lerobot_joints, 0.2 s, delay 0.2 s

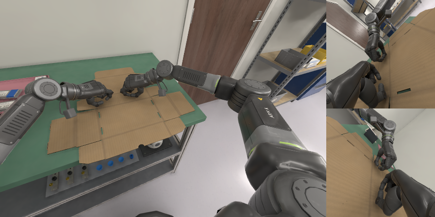R joints 86 51 -82 82 120 -39 -61, 627 -190 10, 31 22 -92, 33 89 33, 0, tips 18 39 104, 20 52 105, 6 43 73, -10 40 65, -21 40 58. L joints 76 11 -58 65 86 -52 -49, 637 -82 12, 25 -29 -92, -12 94 -33, 3, tips 18 -34 105, 18 -60 107, 6 -43 74, -10 -40 66, -21 -39 59. Torso joints 180. Base. Head -32 38. Camera 152 -47 441, 56 -41 -72, -52 -85 9
{"right_j1.pos": 86.5, "right_j2.pos": 51.5, "right_j3.pos": -82.1, "right_j4.pos": 82.3, "right_j5.pos": 120.4, "right_j6.pos": -38.8, "right_j7.pos": -61.4, "right_grip.pos": 0, "right_thumb_x.pos": 18.4, "right_thumb_y.pos": 38.7, "right_thumb_z.pos": 103.5, "right_index_x.pos": 19.8, "right_index_y.pos": 52.5, "right_index_z.pos": 104.7, "right_middle_x.pos": 6.3, "right_middle_y.pos": 43.4, "right_middle_z.pos": 72.8, "right_ring_x.pos": -9.8, "right_ring_y.pos": 40.3, "right_ring_z.pos": 64.8, "right_little_x.pos": -21.4, "right_little_y.pos": 39.6, "right_little_z.pos": 58.1, "left_j1.pos": 75.9, "left_j2.pos": 10.9, "left_j3.pos": -57.9, "left_j4.pos": 64.6, "left_j5.pos": 86.3, "left_j6.pos": -52.2, "left_j7.pos": -48.8, "left_grip.pos": 3, "left_thumb_x.pos": 17.6, "left_thumb_y.pos": -33.8, "left_thumb_z.pos": 105.4, "left_index_x.pos": 18.3, "left_index_y.pos": -59.6, "left_index_z.pos": 106.9, "left_middle_x.pos": 5.9, "left_middle_y.pos": -43.4, "left_middle_z.pos": 74.0, "left_ring_x.pos": -9.8, "left_ring_y.pos": -40.0, "left_ring_z.pos": 66.0, "left_little_x.pos": -20.9, "left_little_y.pos": -39.1, "left_little_z.pos": 59.3, "t1.pos": 179.6, "forward.pos": 0.0, "left.pos": 0.0, "turn_left.pos": 0.0, "pan.pos": -31.6, "tilt.pos": 38.0}

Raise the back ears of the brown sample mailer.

{"right_j1.pos": 94.2, "right_j2.pos": 51.1, "right_j3.pos": -82.8, "right_j4.pos": 73.7, "right_j5.pos": 124.6, "right_j6.pos": -60.2, "right_j7.pos": -60.3, "right_grip.pos": 10, "right_thumb_x.pos": 17.7, "right_thumb_y.pos": 27.5, "right_thumb_z.pos": 107.2, "right_index_x.pos": 17.6, "right_index_y.pos": 66.6, "right_index_z.pos": 107.5, "right_middle_x.pos": 6.3, "right_middle_y.pos": 43.4, "right_middle_z.pos": 73.8, "right_ring_x.pos": -9.8, "right_ring_y.pos": 39.5, "right_ring_z.pos": 65.4, "right_little_x.pos": -21.4, "right_little_y.pos": 39.6, "right_little_z.pos": 59.1, "left_j1.pos": 84.9, "left_j2.pos": 6.0, "left_j3.pos": -57.5, "left_j4.pos": 53.1, "left_j5.pos": 93.0, "left_j6.pos": -68.6, "left_j7.pos": -49.9, "left_grip.pos": 16, "left_thumb_x.pos": 16.5, "left_thumb_y.pos": -23.2, "left_thumb_z.pos": 106.1, "left_index_x.pos": 16.9, "left_index_y.pos": -69.9, "left_index_z.pos": 107.6, "left_middle_x.pos": 6.4, "left_middle_y.pos": -43.4, "left_middle_z.pos": 74.8, "left_ring_x.pos": -9.9, "left_ring_y.pos": -40.1, "left_ring_z.pos": 66.9, "left_little_x.pos": -21.3, "left_little_y.pos": -39.2, "left_little_z.pos": 60.1, "t1.pos": 179.6, "forward.pos": 0.1, "left.pos": 0.2, "turn_left.pos": 0.0, "pan.pos": -31.6, "tilt.pos": 38.0}
